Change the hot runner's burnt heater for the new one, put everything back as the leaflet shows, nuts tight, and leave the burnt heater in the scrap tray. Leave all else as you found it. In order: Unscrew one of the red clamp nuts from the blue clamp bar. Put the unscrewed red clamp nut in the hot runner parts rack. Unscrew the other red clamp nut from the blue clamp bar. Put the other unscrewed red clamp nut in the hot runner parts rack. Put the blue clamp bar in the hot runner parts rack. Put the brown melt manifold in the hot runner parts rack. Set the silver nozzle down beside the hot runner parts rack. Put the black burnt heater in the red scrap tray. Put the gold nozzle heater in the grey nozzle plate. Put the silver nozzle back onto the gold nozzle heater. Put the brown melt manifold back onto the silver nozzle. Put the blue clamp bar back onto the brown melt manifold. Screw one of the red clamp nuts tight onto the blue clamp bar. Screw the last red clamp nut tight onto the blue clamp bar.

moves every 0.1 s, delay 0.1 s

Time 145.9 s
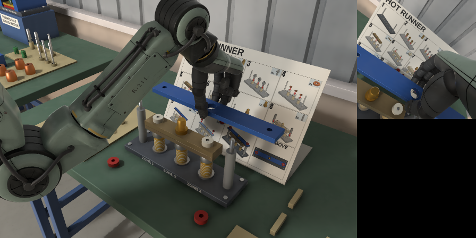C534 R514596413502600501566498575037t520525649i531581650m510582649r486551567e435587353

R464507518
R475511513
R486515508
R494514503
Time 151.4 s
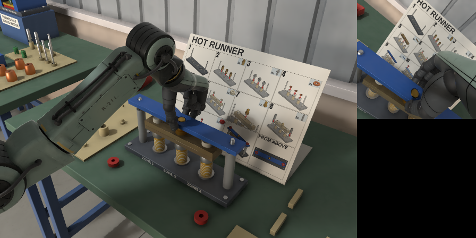C534 R499612421500600501560499580037t520526649i530582650m509581650r486551567e421589347

R499505499
R499502499
hold
hold
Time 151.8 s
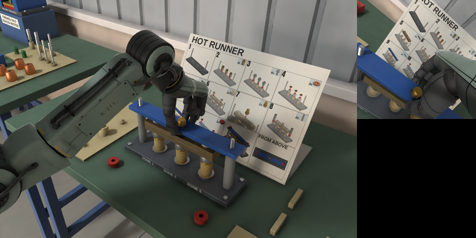C534 R499615421500600501560499580037t520526649i530582650m509581650r486551567e420590347

R499501500t500538488i499480494m499482493
Rt499513497i500493498m499494498
R499501499500500500500t500499500i500501500m500501500
hold
Ri499500500
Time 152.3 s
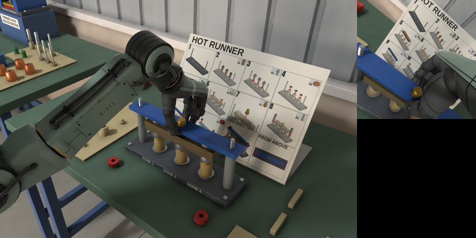C534 R499615421500600501561499579041t520524649i530584650m509584650r486551567e420590346

Rt500500499i499500500m500500499
R499501500500499500500t500498500i500502500m500502500
R500500500t500495500i500507500m500506500r500499504
R500495500t500494500i501511500m500510500r500499506
R500490500r501499506
